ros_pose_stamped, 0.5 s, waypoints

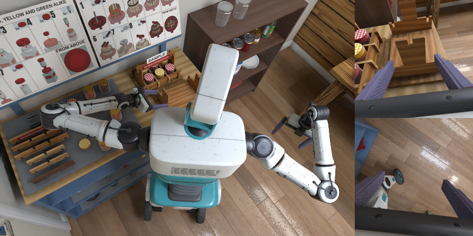R 190 -484 1008, 0 0 -100, -50 -86 0, 128. L 409 151 944, 47 -69 -55, -83 -56 0, 90. Base. Camera -311 116 2054, 48 -5 -88, 4 -100 8
right_pose: {position: {x: 0.1904, y: -0.4840, z: 1.0082}, orientation: {x: -0.965, y: 0.261, z: 0.000, w: 0.001}}
right_gripper: {position: 0.1280}
left_pose: {position: {x: 0.4091, y: 0.1509, z: 0.9436}, orientation: {x: 0.780, y: -0.412, z: 0.418, w: 0.220}}
left_gripper: {position: 0.0900}
base: {forward: 0.0000, left: 0.0000, turn_left: 0.000}

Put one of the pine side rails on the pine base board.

right_pose: {position: {x: 0.1903, y: -0.4841, z: 1.0082}, orientation: {x: -0.967, y: 0.256, z: 0.000, w: 0.001}}
left_pose: {position: {x: 0.4043, y: 0.1990, z: 0.9663}, orientation: {x: 0.812, y: -0.422, z: 0.358, w: 0.188}}
left_gripper: {position: 0.0808}
